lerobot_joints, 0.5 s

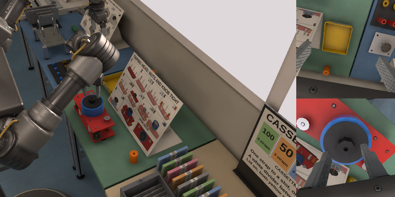R joints 122 -11 -109 97 -60 28 150, 426 72 182, 0 0 -100, -77 64 0, 50. L joints 136 23 -128 80 -84 44 134, 561 295 346, 0 0 -100, 0 100 0, 110. Torso joints 697. Camera 105 -903 1064, 40 63 -66, 87 -49 6
{"right_j1.pos": 121.9, "right_j2.pos": -11.1, "right_j3.pos": -109.2, "right_j4.pos": 97.2, "right_j5.pos": -60.4, "right_j6.pos": 27.8, "right_j7.pos": 150.3, "right_grip.pos": 46, "left_j1.pos": 136.4, "left_j2.pos": 23.5, "left_j3.pos": -128.3, "left_j4.pos": 79.8, "left_j5.pos": -83.7, "left_j6.pos": 43.6, "left_j7.pos": 134.2, "left_grip.pos": 100, "t1.pos": 696.7}

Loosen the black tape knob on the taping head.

{"right_j1.pos": 118.4, "right_j2.pos": -11.3, "right_j3.pos": -110.6, "right_j4.pos": 97.9, "right_j5.pos": -59.5, "right_j6.pos": 23.9, "right_j7.pos": 150.7, "right_grip.pos": 9, "left_j1.pos": 136.4, "left_j2.pos": 23.4, "left_j3.pos": -128.3, "left_j4.pos": 79.7, "left_j5.pos": -83.7, "left_j6.pos": 43.6, "left_j7.pos": 134.2, "left_grip.pos": 100, "t1.pos": 696.7}
